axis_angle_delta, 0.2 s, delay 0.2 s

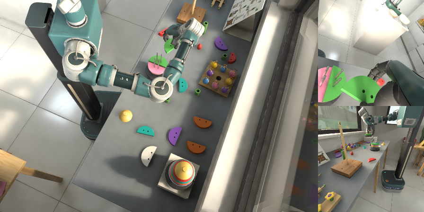R 443 136 1010, 1 0 -100, -72 70 -1, 50, tips 15 16 124, 24 81 125, 7 81 125, -10 43 56, -22 42 51. Base. Camera 384 -652 2061, 1 38 -93, 100 6 4

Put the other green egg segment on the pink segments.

position: -0.6 -1.4 0.5; rotation: -0.02 0.00 1.00 16.5; gripper: 3.5; thumb: 0.0 1.1 -0.1; index: -0.1 -0.6 -0.1; middle: 0.0 -0.5 -0.1; ring: 0.0 0.0 -0.1; little: 0.0 0.0 0.0
base: 0.0 0.0 0.0
